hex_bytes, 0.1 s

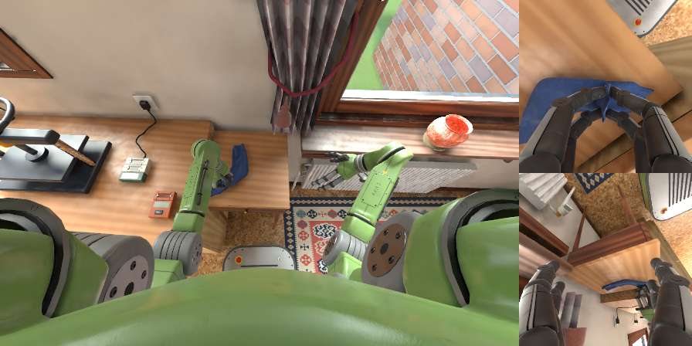R 261 674 349, -48 84 25, -48 -1 -88, 126, tips 18 -74 147, 18 74 147, -18 74 147, -18 -74 147. L -163 768 347, 5 100 3, -79 6 -62, 0, tips 19 10 145, 18 -6 143, -18 -9 145, -18 7 144. Base. Camera 1545, 0 89 45, 100 0 0

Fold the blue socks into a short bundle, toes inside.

8008008008008008000008008008008008008008008008008008008007F68098057FF7FA808FFF800800800800800800800800800800800800800800800
